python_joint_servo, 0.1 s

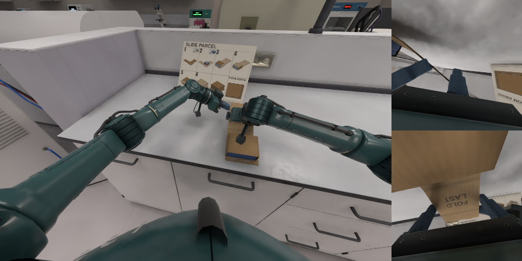R joints 73 39 -77 112 32 -86 76, 563 -150 967, 74 -8 -67, 11 99 0, 103. L joints 73 1 -61 40 110 -57 -64, 635 -114 970, 12 -87 -47, 99 14 0, 0. Torso joints 369. Base. Camera 112 7 1303, 73 6 -68, 8 -100 0
right.servo_j([1.275, 0.675, -1.340, 1.952, 0.561, -1.493, 1.326])
right.gripper.move(0.103)
left.servo_j([1.269, 0.022, -1.073, 0.699, 1.919, -0.988, -1.112])
left.gripper.move(0.000)
torso.move(0.369)
base.move(0.000, 0.000, 0.000)

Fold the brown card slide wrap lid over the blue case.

right.servo_j([1.275, 0.672, -1.342, 1.952, 0.565, -1.475, 1.313])
right.gripper.move(0.100)
left.servo_j([1.252, 0.038, -1.075, 0.734, 1.915, -0.983, -1.106])
